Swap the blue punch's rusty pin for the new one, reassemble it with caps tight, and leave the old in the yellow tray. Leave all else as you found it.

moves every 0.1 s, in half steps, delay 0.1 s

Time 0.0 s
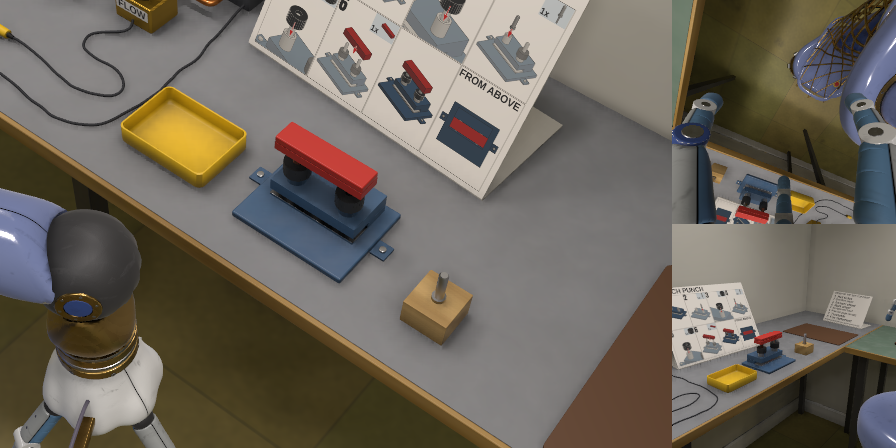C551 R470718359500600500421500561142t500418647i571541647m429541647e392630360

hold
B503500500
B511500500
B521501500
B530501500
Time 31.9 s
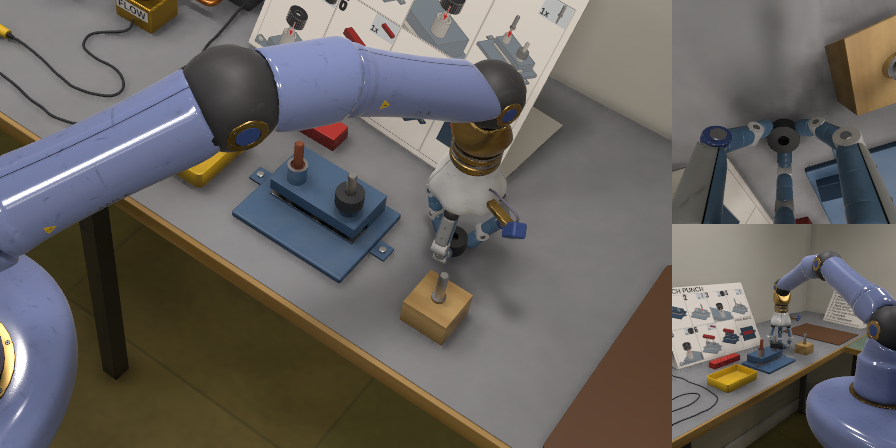C551 R558774463499600500400499499030t500477645i519511645m480512645e490683428

Rt500499500i501501500m499500500
Rt500498500i501501500m499501500
Rt500498500i501501500m498501500
Rt500494500i505503500m494503500
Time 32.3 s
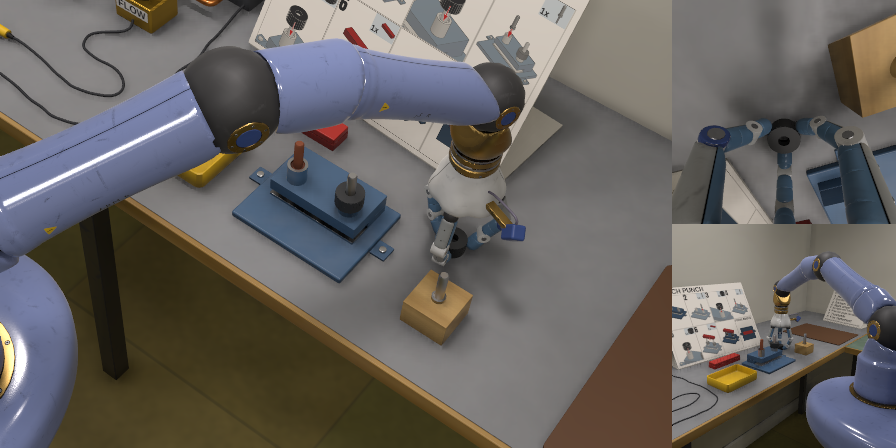C551 R558775463500600500400500499034t500475645i521512645m478513646e490683428

Rt500493501i507504501
Rm495502501
Rt500497501
R500488500
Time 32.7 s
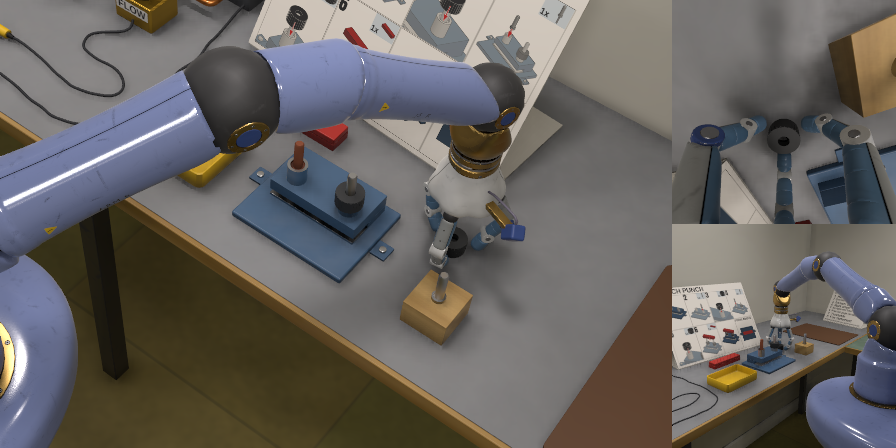C551 R558775463500600500400500499047t500468646i527516646m473516646e490683428

R501470498t500499500m498501500
R496446500t500501500i500500501m500499500
R486426503t500501500m501500500
R468418513500498500500t500501500i499499500m501499500
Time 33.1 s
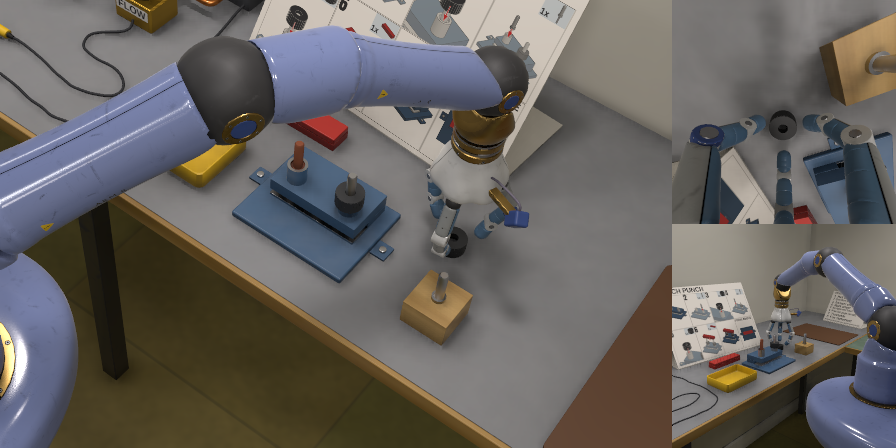C551 R557766463500600500400500499049t500468646i528516647m472516646e489680428

R444422521t500504499i494496498m506497498
R423432527499498502500t500501500i497498499m502499500
R413444532499498502500t500501500m502499500
R406458535499498502500t500504499i495497499m505497499
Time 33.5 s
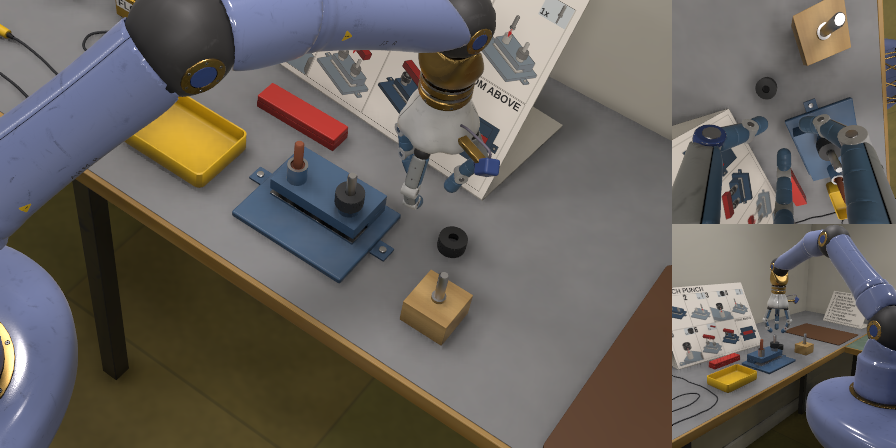C551 R544751468500600500400500497042t500471646i525514646m475514646e480664427

R401470536499498502500t500503501i498499501m502499501e435442508
R400478537499498502500t500503501i497499501m503498501
R401484539499498502500t500500501i501501501m499501501
R410502532t500503499i495497498m505497498
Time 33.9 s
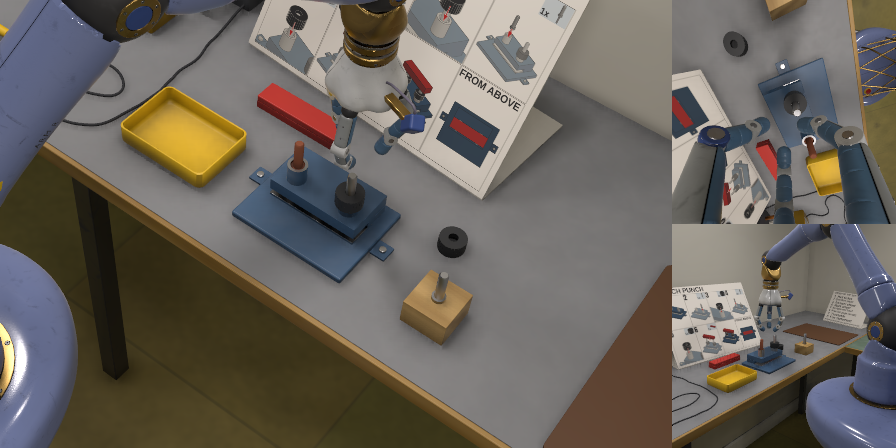C551 R523745475501600500400501496036t500474647i522513647m478513647e466651428

R424526525501498503500t500503500i498499500m502499500
R447542516t500505500i496498500m504498500
R475546505500498500500i498499501m502498501
R496536500t500505500i497498500m504498500
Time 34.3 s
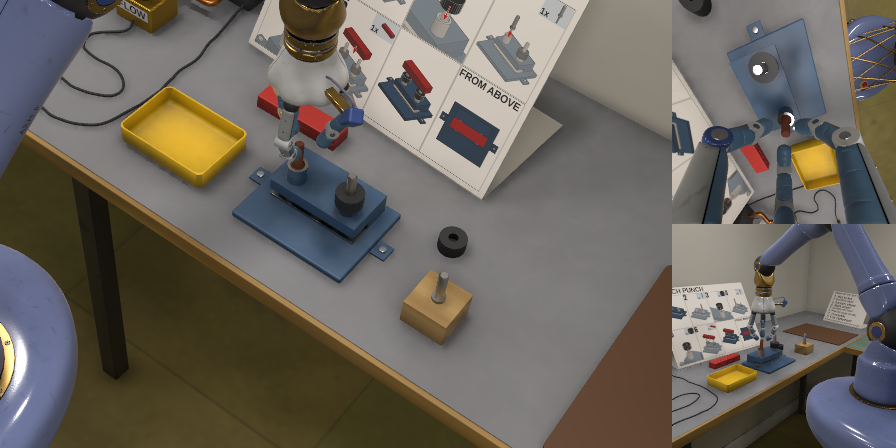C551 R509751480500600500400500495029t500477647i519511646m481511646e459647429

R502520501t500505500i496498500m504498500
Rt500505500i496497500m504498500
Rt500505500i496498500m504498500
Rt500505500i496498500m504497500
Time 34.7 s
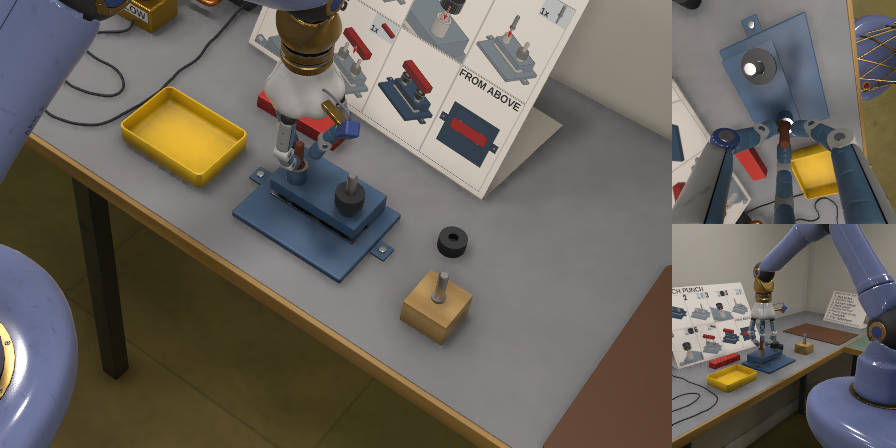C551 R509754480500600500400500494019t500483647i515509647m485509647e460648430

Rt500505500i496498500m504497500
Rt500505500i496497500m504497500
Rt500505500i496497500m505497500
Rt500500499i498499500m500500499
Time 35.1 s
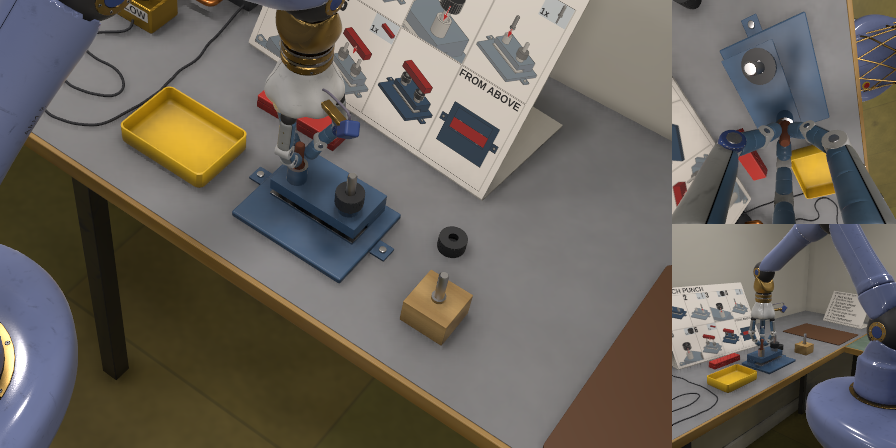C551 R509754480500600500400500494010t500488647i511507647m488507647e460648430

Rt500504498i495497497m506497497
Rt500508495i490494493m511493493
Rt500510495i488493492m513493492
R499500502t500507496i491495495m510494494
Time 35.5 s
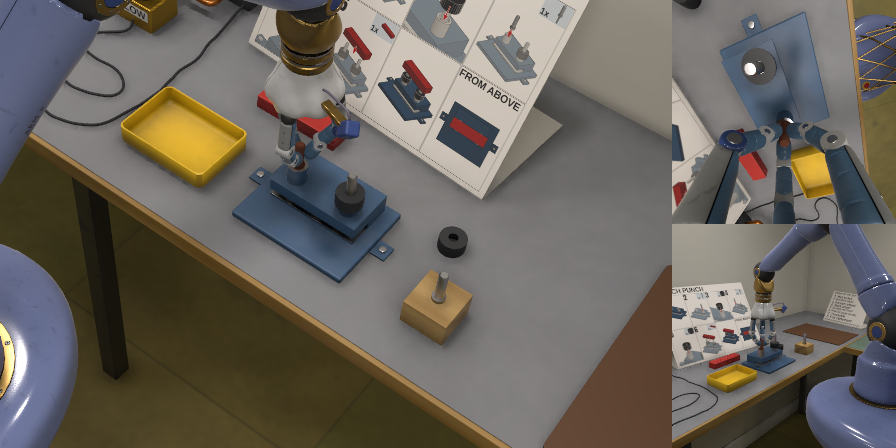C551 R509754480500600500400500494007t500489646i510506646m489506647e460648430

hold
R500500500
hold
hold
hold
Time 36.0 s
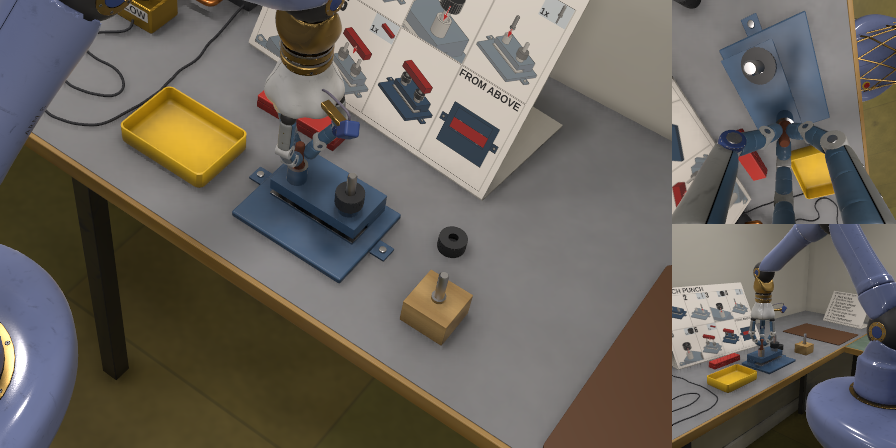C551 R509755480500600500400500494007t500489646i510506646m489506646e460648430

R497482501
R497460501
R496442500
R493434503500500496500
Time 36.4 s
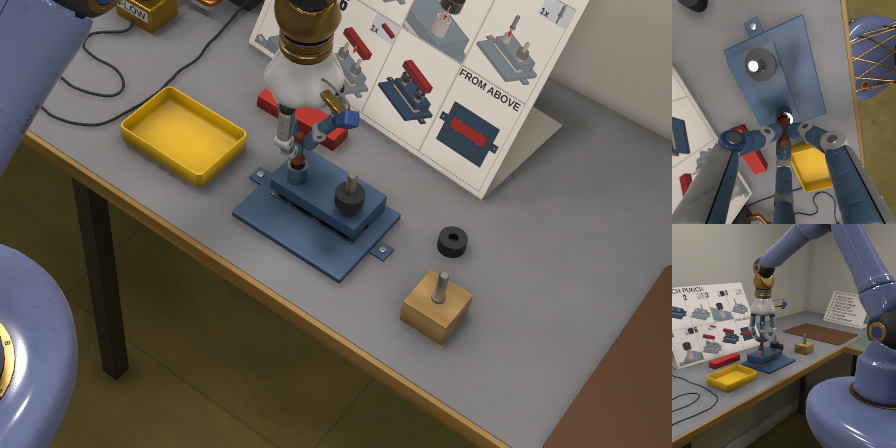C551 R508749480501600500400501494007t500489646i510506646m489506646e459647429

R475448513501500479500
R453472522501500462500
R432496528502500453500t500508496i490494494m511494494
R422516533503498452500t500509495i489493493m512493493
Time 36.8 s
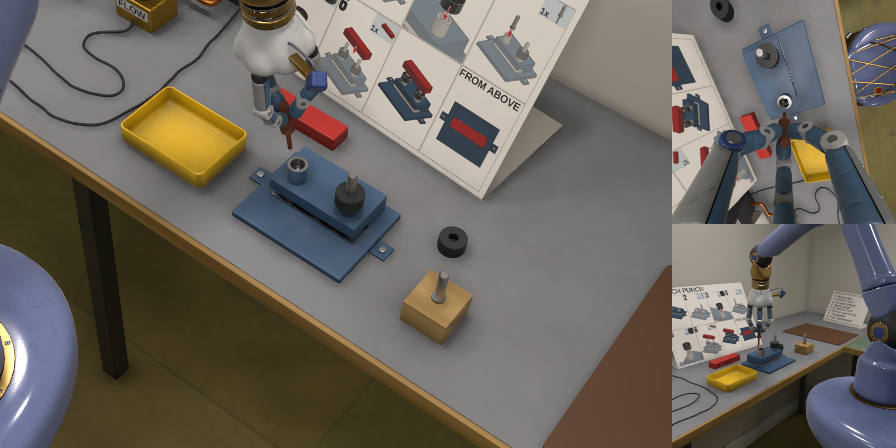C551 R502740483520598501402520494007t500489646i510506646m489506646e447640427

R413526539503498452500t500510495i488493492m513493492
R406532546502500453500
R404536550503500452500
R409538548503498452500
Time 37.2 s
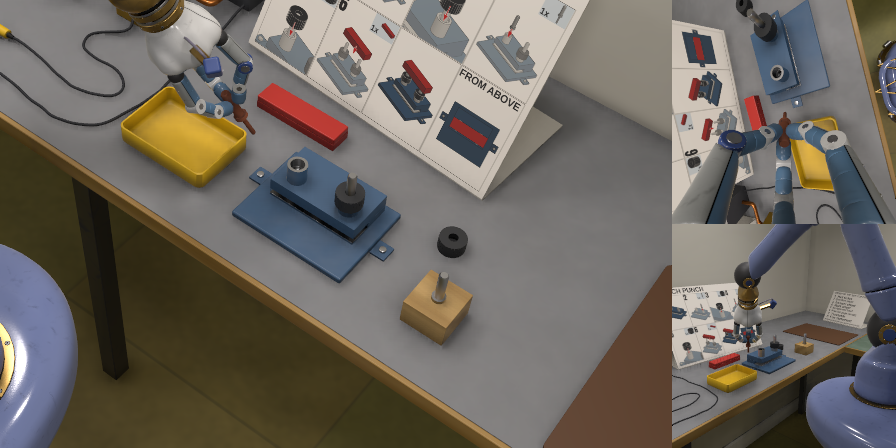C551 R483746491552585503415552494007t500490646i510506646m490506646e431637432

R416538546504498453500
R426542540505500456500
R452542526502500468500
R479536510500500481500
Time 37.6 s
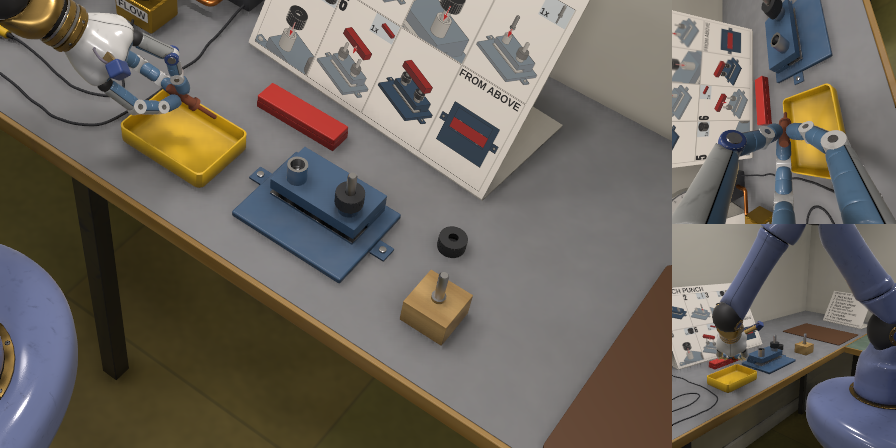C551 R467754501577563506437577495007t500490646i510506646m490506646e416646449

R494520501t500507497i492495496m509495495
R498508499501500498500
hold
Ri492494495
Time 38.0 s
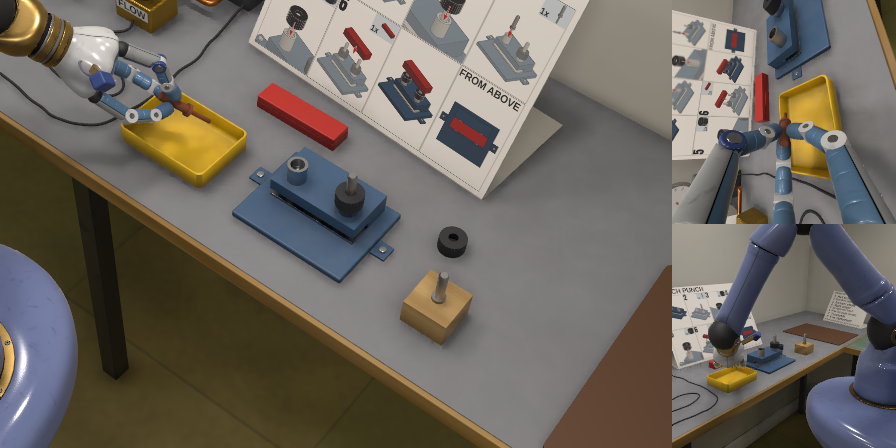C551 R466757501581559507441581496007t500489646i510506646m490506646e412651455

hold
R505512496
R509524494500502500500
R507532493
